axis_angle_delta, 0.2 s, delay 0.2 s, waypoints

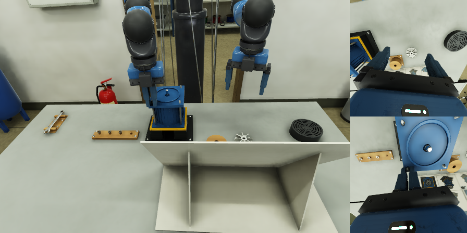R 519 -124 164, -1 0 -100, -7 100 0, 10. L 459 171 169, 0 0 -100, 34 94 0, 94. Camera 1042 -4 525, -78 -7 -63, -5 100 -6

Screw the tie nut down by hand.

right position: 0.2 -0.4 0.0; rotation: -0.02 -0.02 -1.00 21.2; gripper: 0.9
left position: -0.1 0.0 0.0; rotation: -0.31 -0.38 0.87 0.2
